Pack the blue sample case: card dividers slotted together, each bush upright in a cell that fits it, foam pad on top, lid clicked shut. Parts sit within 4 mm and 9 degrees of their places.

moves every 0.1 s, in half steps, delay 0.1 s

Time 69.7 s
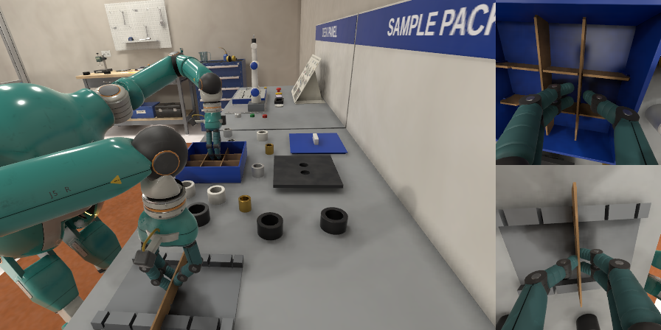C525 R462588333490599502401490510000t500493645i512507646m488507646e399536303 L467586464499599487508513599013t500516645i512486646m488486646e428517535

R500470500e499478502 L531436510503522497500
R499448502500504500500 L560454519505542494500
R500428513497518500500 L577478526507554495500
R500424528494536500500 L583498528507560495500
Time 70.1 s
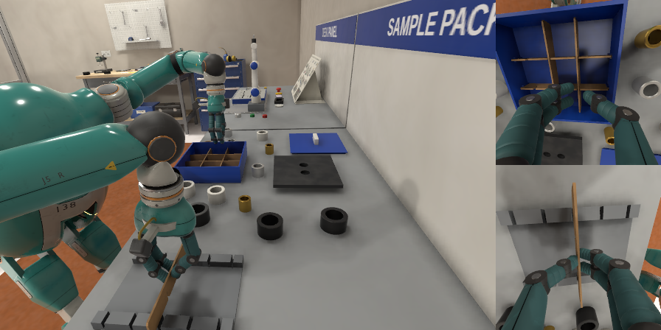C525 R462580333490599502401490513000t500493645i512507646m488507646e399530304 L475573467499599489529511595013t500516645i512485646m488486646e431517533

R503444547493556499500 L586510528508562494500e542512472
R502474557491572498500 L586514528508562494500e540510471
R501492561491578498500 L586512528508562494500
R500498562493578496500 L582514527507560495500
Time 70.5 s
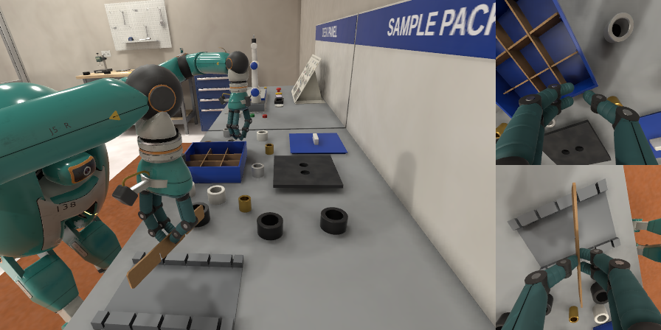C525 R462570342491600500413492548000t500493645i512507646m488507646e402526308 L492574473499600494564506577013t500516645i512485646m488486646e438519528

R498500564493580496500e515486523 L573512525507554495500
R500500562493582496500 L561510520507544495500
R500500562494582495500 L544506516505532497500
R501502561495580496500 L528506510504520498500
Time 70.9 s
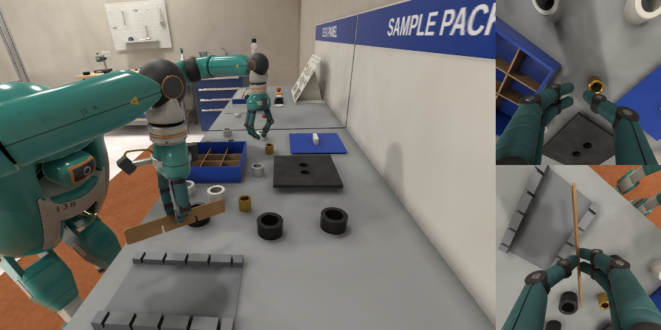C525 R462570357494600498461499592000t500493645i512507646m488507646e407524314 L508577479499600499590501544013t500516645i512485646m488486646e447523520

R502500562495580496500 L515502504501510498500
R501500564495580496500e520484538
R500500562495580493500
R500498562495580493500
